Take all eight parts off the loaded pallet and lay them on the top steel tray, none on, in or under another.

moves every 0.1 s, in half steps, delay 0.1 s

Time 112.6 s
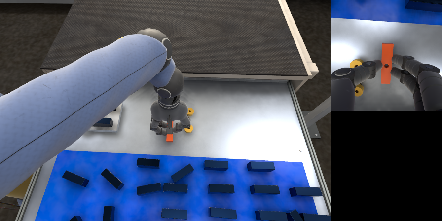C559 R503657324500600499400500507016t500480675i515518678m485518678e437535244

Rt500505498i500495498m500495498
R498500501t500499500i500501500m500501500
Rt500498500i500502500m500502500
Rt500497500i500503500m500503500
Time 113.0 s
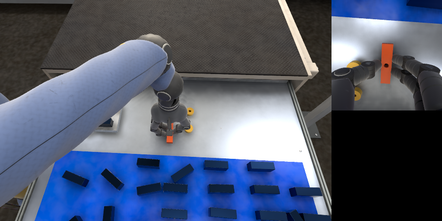C559 R503659324500600499400500507020t500478676i515520678m485520678e438537243

Rt500497500i500504500m500504500
Ri500503500m500503500
Rt500499500i500504500m500503500
Rt500499500m500502500
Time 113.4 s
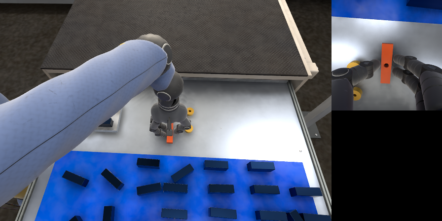C559 R503659324500600499400500507026t500475676i515523678m485523678e438537243

hold
Rm500501500
Rt500499501
hold
R498494504
R498468504e493480504
R493436504t500497500i500503500m500503500
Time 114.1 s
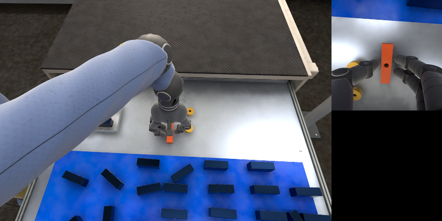C559 R503659324500600499400500507030t500473677i515526678m485525678e438537243

R476412507500500500500
R456408512
R428430516
R404458521e481470476
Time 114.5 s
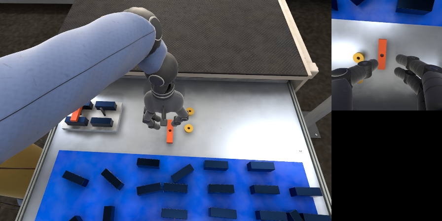C559 R500645325501600500400501507035t500471677i515528678m485528678e433526241

R391484527e487482478
R384494528e492492479
R385502530e497498483
R384502528e497500488
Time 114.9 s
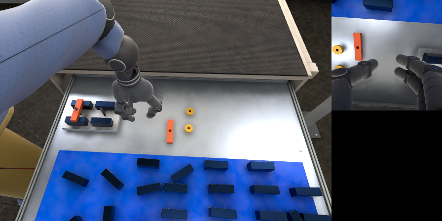C559 R476637330501600499400502508036t500470677i515529678m485528678e429520236

R384502528e498500492
R384502528e501502497
R384502528500500504500e502502503
R384502528e503502510
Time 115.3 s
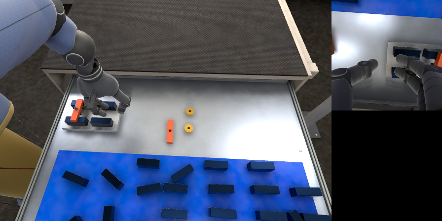C559 R451637335502600499400502508036t500470677i515529678m485528678e428519234

R387502529e505502516
R389502528e505500520
R405502523e505502520
R425500518e504502519
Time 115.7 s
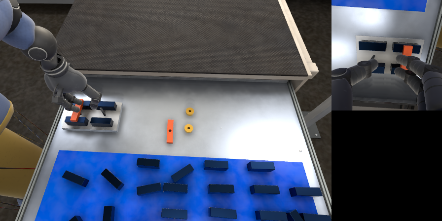C559 R427638341501600499400501508036t500470677i515529678m485528678e429517238

R459500513
R485500506
hold
hold
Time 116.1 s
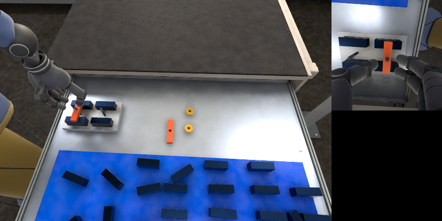C559 R417638343501600499400501508036t500470677i515529678m485528678e429517241

hold
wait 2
R498500504
hold
hold
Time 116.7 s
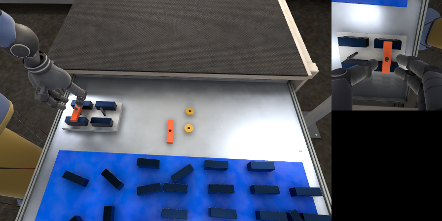C559 R417638343500600499400500507036t500470677i515529678m485528678e429517242

hold
R499522503t500501500i500498500m500499500
R499544503502500499500
R499548503i500499500
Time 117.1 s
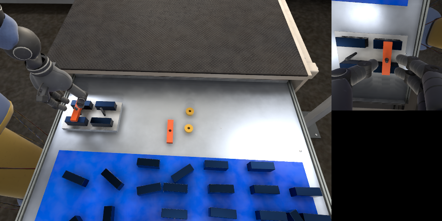C559 R417640343500600499400500507036t500470677i515528678m485528678e430519242

R498536501t500505500i500496500m500496500
R497522502t500506500i500495500m500490500
R497508502t500506500i500495500m500495500
R499500503t500506500i500495500m500495500
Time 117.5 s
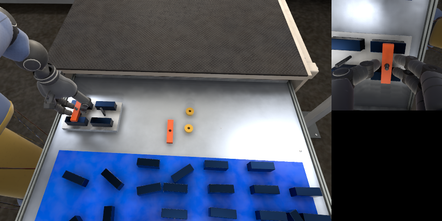C559 R417649343500600500400500507025t500476677i515524678m485522678e433525243

Rt500505500i500495500m500496500
Rt500505498i500497499m500496499
Rt500514494i500489496m500488496
Rt500522489i500483493m500482492
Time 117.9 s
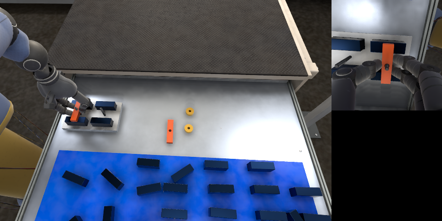C559 R417649343500600500400500507019t500479677i515521679m485520679e433525243

Rt500519491i500485494m500484493
R498484504t500519492i500484494m500483494
R497462502t500519492m500483494
R498446501t500520491i500483493m500482493e480462486
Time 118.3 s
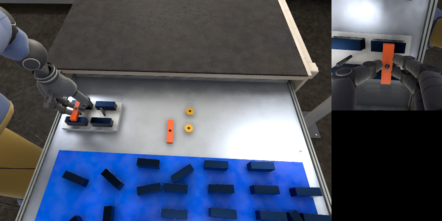C559 R417647343500600500400500507016t500481676i515520678m485519678e433525243

R498442501i500483494
R512452505
R536472507
R565488508
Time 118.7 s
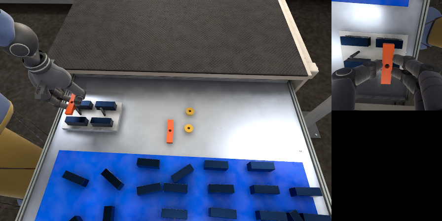C559 R418637343501600500400501507016t500481676i515520678m485519678e429517240

R588496509
R604498511t500519492i500484494e505506509
R609498513e505504516
R612498513e506508522
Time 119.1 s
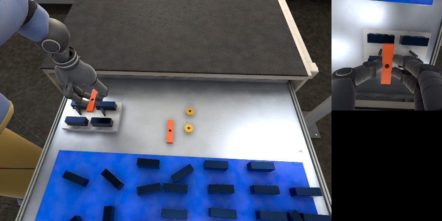C559 R440636345499600500400499508016t500481676i515520678m485519678e429518241

R612500513e509512527
R612502513e510512533
R613506511
R611512512
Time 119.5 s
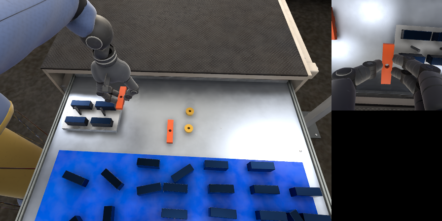C559 R461636347499600500400499507016t500481676i515520678m485519678e431520247

R611516512
R609520513
R609520513e514528564
R599518511
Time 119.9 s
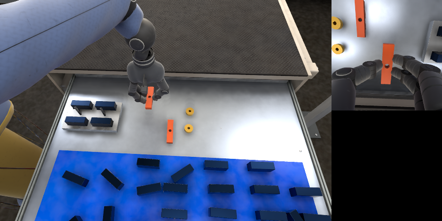C559 R489641349498600500400498508016t500481676i515520678m485519678e434525257

R583514512500500496500
R555508507
R523502503
hold
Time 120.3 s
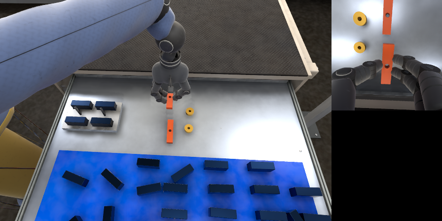C559 R505644351499600500400499508016t500481676i515520678m485519678e436530268

Rt500518493m500483493
hold
hold
hold
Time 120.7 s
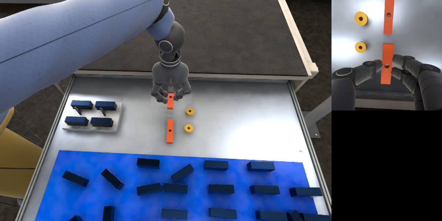C559 R505644351500600500400500508016t500481676i515519678m485519678e436530268

R500496500
hold
hold
hold
R496524500
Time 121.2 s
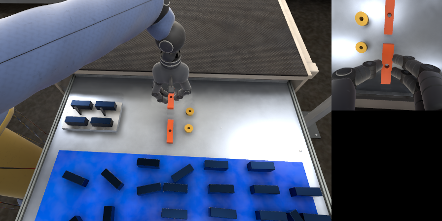C559 R505644351500600500400500508016t500481676i515519678m485519678e436530268

R497550499
R498558501
R500548500
R498534501
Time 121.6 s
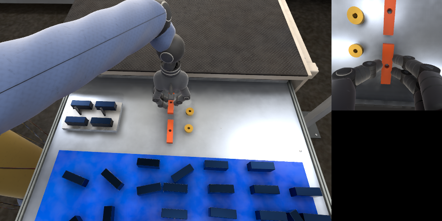C559 R505655351500600500400500508016t500481676i515519678m485519678e438536268

R498520501t500513495i500489496m500488496
R497508502t500504499i500496499m500496499
R496502500t500499500i500501500m500501500
Rt500498500i500502500m500502500
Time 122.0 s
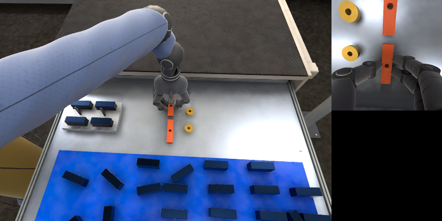C559 R505659351500600500400500508018t500479677i515520678m485519678e440540268

Rt500498500i500503500m500503500
Rt500497500i500504500m500504500
Rt500496500m500504500
Ri500503500
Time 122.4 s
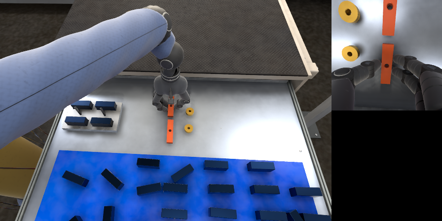C559 R505659351500600500400500508024t500477677i515523678m485522678e440540268

hold
hold
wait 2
R498466501500492500500
R495434499500480500500t500497500i500503500m500503500e484452509
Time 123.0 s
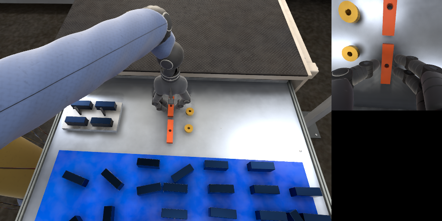C559 R505659351500600500400500507030t500473677i515526678m485525678e440540268

R478412494499462498500
R455408490499444498500
R428426480498436501500
R404456470499434503500
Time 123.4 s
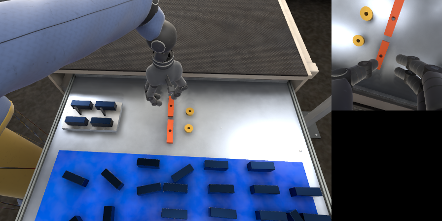C559 R499641349501600500403501474035t500471677i515528678m485528678e434524265

R392482466499434503500
R389496465499434503500
R389502468499434503500e471458447
R389502468499434503500e469458451
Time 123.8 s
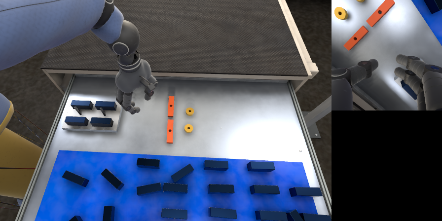C559 R476637341501600500428501431035t500470677i515528678m485528678e427511252

R387502469499436503500
R391502469499436503500
R408500473499434503500
R429500481499438503500
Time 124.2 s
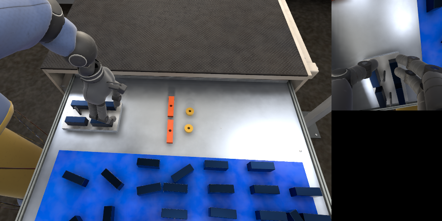C559 R455638335501600500464500407035t500470677i515528678m485528678e420502242

R460500491499462503500
hold
hold
hold
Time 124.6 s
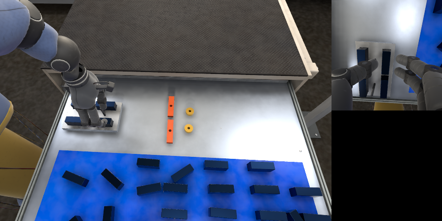C559 R445638332501600500493500400035t500470677i515528678m485528678e416498239

R496532505t500501500i500499500m500499500e515518510
R494562506
R496568505
R499554503t500505500i500496500m500496500
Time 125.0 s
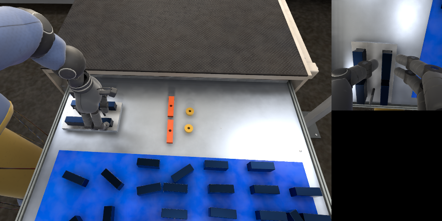C559 R445647332500600500492500400034t500471677i515528678m485527678e420502241

R498532501t500505500i500490500m500495500
R497510502t500505500i500495500m500495500
Rt500505500i500495500m500495500
R498498504t500505500i500499500m500495500
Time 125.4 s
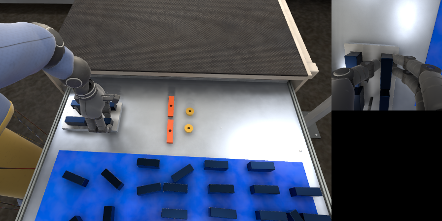C559 R445653332500600500492500400023t500476677i515522678m485523678e423507242

Rt500506498i500494498m500496498
Rt500516493i500486495m500488495
R499496503t500522489i500480492m500482492
R499476503t500520491i500482493m500484494
R502452503t500521491i500481493m500483494
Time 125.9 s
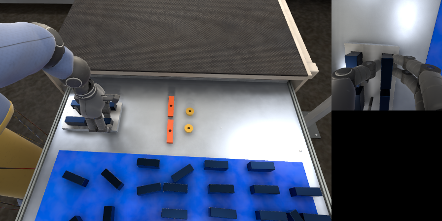C559 R445653332500600500492500400018t500480676i515520678m485521678e423507242

R514432508t500522490i500480492m500481493e476462498
R533428518e477464509
R569448531e495486531
R600476544e513512555
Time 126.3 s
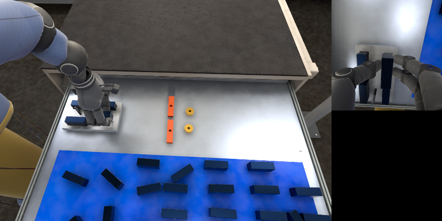C559 R449640334500600500492500400018t500480676i515520678m485521678e418500242

R613498550e526526568
R614506549e528534572
R613510547e528538576
R608514546
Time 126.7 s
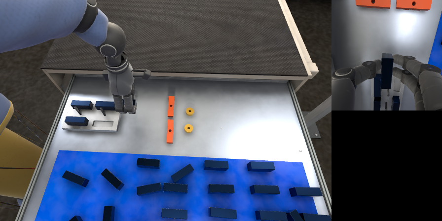C559 R469638342499600500492500400018t500480676i515520678m485520678e422504256

R594514542
R576514535
R542506520
R512500505
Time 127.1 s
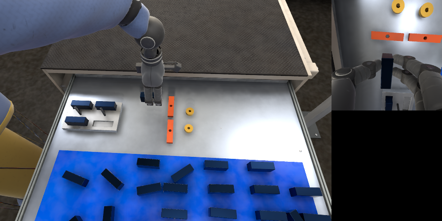C559 R491642351498600500492500400018t500480676i515520678m485520678e427512272

hold
R497496499501500497500
R498502501
R498524501
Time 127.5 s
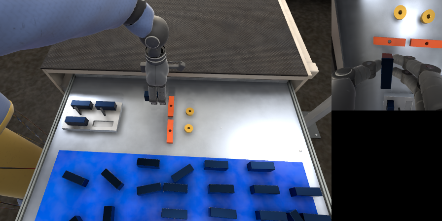C559 R495642353499600500492500400018t500480676i515520678m485520678e428513273

R498546501
R498550501
R498542501
R497530499
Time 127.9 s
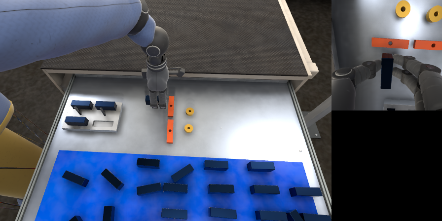C559 R495651353500600500492500400018t500480676i515520678m485520678e430518273

R497520499t500516493i500485494m500486495
R497508499t500506498i500495499m500495499
Rt500499500i500501500m500501500
R498498501t500498500i500502500m500502500
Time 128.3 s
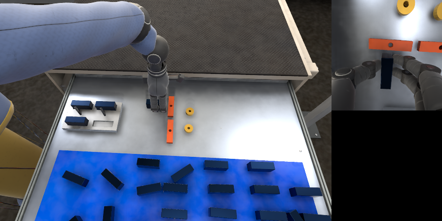C559 R495656353500600500492500400019t500479676i515520678m485521678e432521273

Rt500498500i500503500m500503500
Rt500497500i500504500m500504500
hold
Rt500498500m500501500
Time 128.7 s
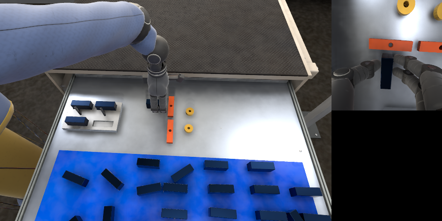C559 R495656353500600500492500400025t500476676i515524678m485524678e432521273

Rt500498500m500501500
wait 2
Rt500499500
hold
R498492501
R498468501
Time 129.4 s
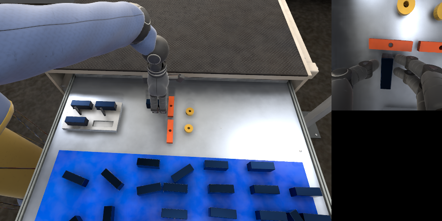C559 R495656353500600500492500400031t500473676i515526678m485526678e432521273

R493440500t500497500i500503500m500503500
R471420494
R444418487t500498500m500502500
R417442481
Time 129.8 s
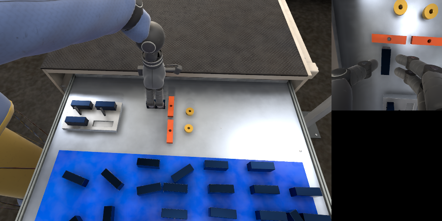C559 R493646352500600500492500400035t500470677i515528678m485528678e428514270

R398470476e476460447
R392490473
R389498472
R387502473
